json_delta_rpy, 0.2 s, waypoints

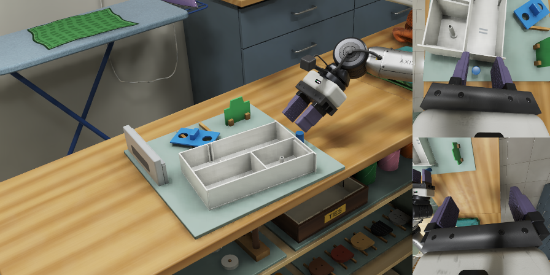R 607 -123 295, 12 12 -99, 1 -99 -12, 94. L 629 179 77, 79 -12 -60, -15 -99 0, 42. Base. Camera 1254 909 640, -40 -75 -53, -84 53 -11

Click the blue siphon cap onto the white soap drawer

{"right": {"position": {"x": 0.0, "y": -0.1, "z": 0.0}}, "left": {"position": {"x": 2.4, "y": 3.7, "z": -11.0}}}
